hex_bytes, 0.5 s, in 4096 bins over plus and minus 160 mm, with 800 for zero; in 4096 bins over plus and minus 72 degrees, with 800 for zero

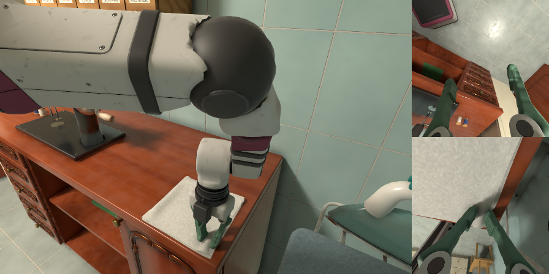R 13 448 339, -3 100 -6, 85 -1 -53, 16. L -954 256 565, 0 100 0, -97 0 -23, 100. Camera 465, 1 49 87, 100 -1 0

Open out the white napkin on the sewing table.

8047CF80B7F37FD804EB07FE7FD800800800801000
